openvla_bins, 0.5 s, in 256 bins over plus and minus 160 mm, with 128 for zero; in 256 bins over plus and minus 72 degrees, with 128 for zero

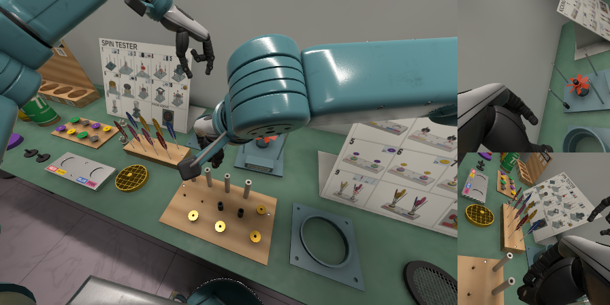R -35 15 339, 0 66 75, -52 -64 56, 6, tips 16 35 124, 21 56 125, 3 57 125. L -84 -226 424, 0 65 76, -91 31 -27, 22, tips 15 -21 125, 15 -73 126, 7 -44 74. Base. Head 12 49. Camera 426, 0 -65 -76

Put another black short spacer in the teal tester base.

191 66 142 128 138 139 0 128 129 128 128 128 128 128 128 128 128 128 128 128 128 128 59 128 128 128 128 128 128 128 128 128 128 128 128 128 128
